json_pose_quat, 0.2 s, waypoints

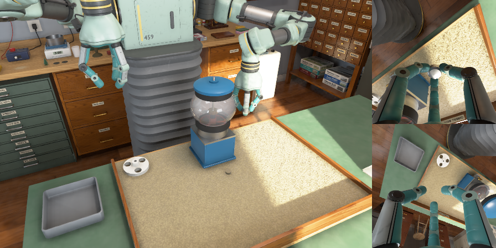R 498 -222 1137, 0 0 -100, -5 100 0, 36, tips 0 -26 147, 22 13 147, -22 13 147. L 396 220 904, -1 0 -100, 4 100 0, 23, tips 0 21 146, 16 -9 146, -17 -9 146. Base. Camera 1120 -246 1393, -80 26 -55, 33 94 -3
{"right": {"position": [0.498, -0.222, 1.137], "rotation": [0.001, 0.027, -1.000, 0.000], "gripper": 0.036, "thumb": [0.000, -0.026, 0.147], "index": [0.022, 0.013, 0.147], "middle": [-0.022, 0.013, 0.147]}, "left": {"position": [0.396, 0.220, 0.904], "rotation": [0.003, -0.018, -1.000, 0.000], "gripper": 0.023, "thumb": [0.000, 0.021, 0.146], "index": [0.016, -0.009, 0.146], "middle": [-0.017, -0.009, 0.146]}, "base": [0.000, 0.000, 0.000]}

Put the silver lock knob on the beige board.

{"right": {"index": [0.023, 0.013, 0.147], "middle": [-0.023, 0.013, 0.147]}, "left": {"position": [0.395, 0.220, 0.839], "rotation": [0.003, -0.053, -0.999, 0.000], "gripper": 0.008, "thumb": [0.000, 0.006, 0.139], "index": [0.001, 0.002, 0.137], "middle": [-0.003, 0.002, 0.138]}}
